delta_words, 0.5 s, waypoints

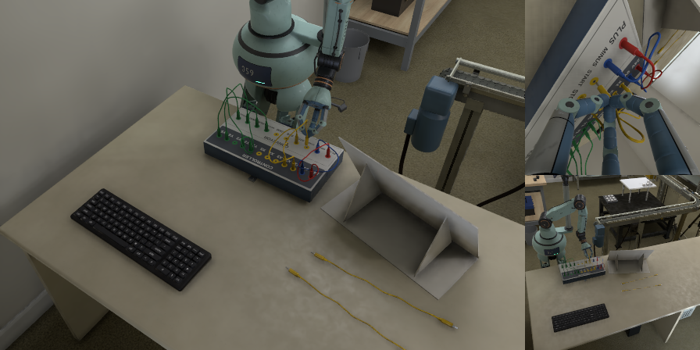R 140 1036 1200, -30 66 -69, -22 -75 -62, 2, tips 0 -13 145, 7 -1 141, -7 -1 141. Base. Camera 1147, 0 71 70, 100 0 0

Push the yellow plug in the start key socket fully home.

R down 2 tipaway 0 open 2t500503499i485496489m516496489 B500500500
